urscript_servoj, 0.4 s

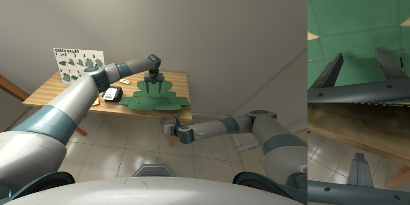R joints 52 39 -105 131 -3 -71 102, 475 -70 793, 62 34 -71, 22 -94 -26, 0. L joints 77 7 -88 63 77 -84 56, 708 0 870, 1 0 -100, 0 -100 0, 80. Torso joints 751. Base. Head 0 52. Camera 131 -1 1469, 61 0 -79, 0 -100 0
servoj([0.9125, 0.6871, -1.8359, 2.2888, -0.0523, -1.2392, 1.7873]) # right
rq_move(255) # right
servoj([1.3400, 0.1227, -1.5295, 1.0938, 1.3509, -1.4724, 0.9771]) # left
rq_move(96) # left
set_torso([0.751])
set_base([0.000, 0.000, 0.0000])
set_head([0.0010, 0.9069])

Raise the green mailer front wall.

servoj([0.9064, 0.6997, -1.8389, 2.2904, -0.0625, -1.2299, 1.7878]) # right
servoj([1.3385, 0.2088, -1.5269, 1.3696, 1.3425, -1.5193, 1.1622]) # left
set_base([0.000, 0.000, 0.0002])
set_head([-0.0006, 0.9069])
